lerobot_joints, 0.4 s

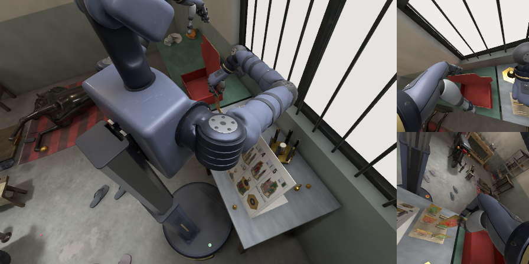R joints 72 4 -84 70 112 -81 -83, 432 100 1072, -5 5 -100, -80 59 7, 0, tips 15 37 124, 17 50 125, 6 44 66, -9 40 58, -21 40 53. L joints 73 44 -32 115 61 -115 45, 511 242 1351, 0 0 -100, -100 0 0, 96, tips 15 12 123, 21 -106 124, 4 -106 125, -13 -107 122, -28 -104 102. Torso joints 873. Base. Camera -107 -386 1733, 37 48 -79, 66 -74 -14
{"right_j1.pos": 72.3, "right_j2.pos": 4.4, "right_j3.pos": -83.8, "right_j4.pos": 69.9, "right_j5.pos": 112.3, "right_j6.pos": -81.2, "right_j7.pos": -82.9, "right_grip.pos": 0, "right_thumb_x.pos": 14.7, "right_thumb_y.pos": 36.9, "right_thumb_z.pos": 124.2, "right_index_x.pos": 16.8, "right_index_y.pos": 49.7, "right_index_z.pos": 125.0, "right_middle_x.pos": 6.3, "right_middle_y.pos": 43.7, "right_middle_z.pos": 65.8, "right_ring_x.pos": -9.5, "right_ring_y.pos": 40.3, "right_ring_z.pos": 58.1, "right_little_x.pos": -21.2, "right_little_y.pos": 40.2, "right_little_z.pos": 53.1, "left_j1.pos": 73.2, "left_j2.pos": 43.8, "left_j3.pos": -32.2, "left_j4.pos": 114.7, "left_j5.pos": 60.6, "left_j6.pos": -115.3, "left_j7.pos": 45.0, "left_grip.pos": 100, "left_thumb_x.pos": 15.1, "left_thumb_y.pos": 12.0, "left_thumb_z.pos": 123.1, "left_index_x.pos": 21.1, "left_index_y.pos": -105.7, "left_index_z.pos": 124.2, "left_middle_x.pos": 4.0, "left_middle_y.pos": -106.2, "left_middle_z.pos": 125.3, "left_ring_x.pos": -12.5, "left_ring_y.pos": -106.9, "left_ring_z.pos": 121.5, "left_little_x.pos": -28.1, "left_little_y.pos": -104.4, "left_little_z.pos": 102.2, "t1.pos": 873.5, "forward.pos": 0.0, "left.pos": 0.0, "turn_left.pos": 0.0}

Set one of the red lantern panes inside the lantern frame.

{"right_j1.pos": 73.6, "right_j2.pos": 9.3, "right_j3.pos": -80.4, "right_j4.pos": 59.5, "right_j5.pos": 113.5, "right_j6.pos": -91.0, "right_j7.pos": -95.1, "right_grip.pos": 0, "right_thumb_x.pos": 16.0, "right_thumb_y.pos": 48.7, "right_thumb_z.pos": 120.3, "right_index_x.pos": 18.5, "right_index_y.pos": 39.0, "right_index_z.pos": 120.7, "right_middle_x.pos": 6.3, "right_middle_y.pos": 44.8, "right_middle_z.pos": 62.7, "right_ring_x.pos": -10.5, "right_ring_y.pos": 41.7, "right_ring_z.pos": 56.6, "right_little_x.pos": -21.0, "right_little_y.pos": 40.8, "right_little_z.pos": 52.2, "left_j1.pos": 73.3, "left_j2.pos": 43.7, "left_j3.pos": -32.3, "left_j4.pos": 114.7, "left_j5.pos": 60.5, "left_j6.pos": -115.4, "left_j7.pos": 45.0, "left_grip.pos": 100, "left_thumb_x.pos": 15.1, "left_thumb_y.pos": 12.0, "left_thumb_z.pos": 123.1, "left_index_x.pos": 21.1, "left_index_y.pos": -105.7, "left_index_z.pos": 124.2, "left_middle_x.pos": 4.0, "left_middle_y.pos": -106.2, "left_middle_z.pos": 125.3, "left_ring_x.pos": -12.5, "left_ring_y.pos": -106.9, "left_ring_z.pos": 121.5, "left_little_x.pos": -28.1, "left_little_y.pos": -104.4, "left_little_z.pos": 102.2, "t1.pos": 873.5, "forward.pos": 0.0, "left.pos": 0.0, "turn_left.pos": 0.0}
